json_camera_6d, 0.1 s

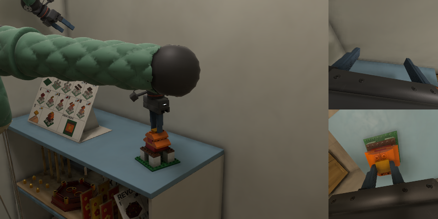R -29 69 1365, 2 95 31, -56 -25 79, 31. L -498 -411 1849, 65 46 60, 65 6 -76, 110. Base. Camera 643, -1 -95 -32
{"right": {"position": [-0.029, 0.069, 1.365], "rotation": [-0.830, 0.188, -0.525, -0.558, -0.250, 0.792], "gripper": 0.031}, "left": {"position": [-0.498, -0.411, 1.849], "rotation": [0.385, -0.886, 0.259, 0.651, 0.062, -0.756], "gripper": 0.110}, "base": [0.000, 0.000, 0.000]}

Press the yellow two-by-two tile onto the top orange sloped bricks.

{"right": {"position": [-0.029, 0.078, 1.368], "rotation": [-0.829, 0.186, -0.527, -0.559, -0.259, 0.788], "gripper": 0.021}, "left": {"position": [-0.497, -0.411, 1.849], "rotation": [0.386, -0.885, 0.260, 0.651, 0.062, -0.756], "gripper": 0.110}, "base": [0.000, 0.000, 0.000]}
